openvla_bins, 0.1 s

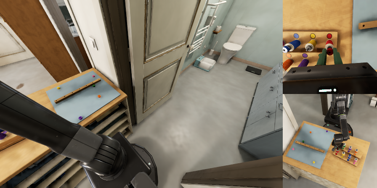R -674 92 542, 0 67 74, 74 -50 45, 19. Base. Head -45 48. Camera 576, 0 -67 -74

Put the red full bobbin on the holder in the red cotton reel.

128 129 129 128 128 128 1 128 128 128 128 128
